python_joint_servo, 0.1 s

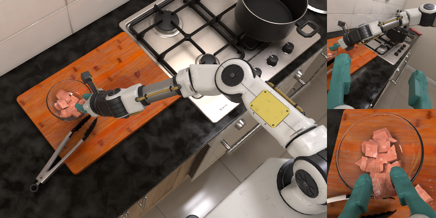R joints 13 95 58 68 47 -31 74, 643 30 107, 66 22 -72, 31 -95 0, 22. L joints 85 38 26 127 -131 -85 -151, 310 279 349, 46 -89 -7, -88 -46 9, 72. Torso joints 906. Camera 152 255 1138, 28 -35 -89, -65 -75 9
right.servo_j([0.231, 1.656, 1.021, 1.186, 0.814, -0.548, 1.294])
right.gripper.move(0.022)
left.servo_j([1.480, 0.660, 0.455, 2.215, -2.284, -1.487, -2.637])
left.gripper.move(0.072)
torso.move(0.906)

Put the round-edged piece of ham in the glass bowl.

right.servo_j([0.120, 1.719, 1.020, 0.962, 0.874, -0.465, 1.218])
left.servo_j([1.482, 0.657, 0.455, 2.218, -2.285, -1.488, -2.640])
